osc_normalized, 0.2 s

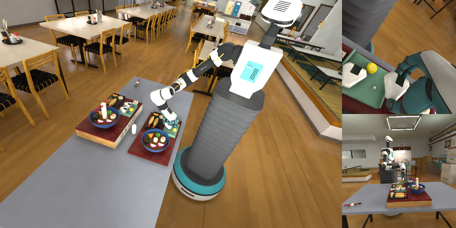R 341 -316 871, 3 -1 -100, -20 98 -2, 43, tips 15 18 124, 24 75 125, 6 76 125, -10 43 56, -22 42 51. Base. Camera 1056 -29 1602, -71 -29 -64, -50 85 17

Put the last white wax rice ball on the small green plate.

[-0.064, -0.015, -0.144, 0.013, -0.004, 0.038, 0.42, 0.000, 0.000, 0.000, 0.000, 0.000, 0.000, 0.000, 0.000, 0.000, 0.000, 0.000, 0.000, 0.000, 0.000, 0.000, 0.000, 0.000, 0.000]
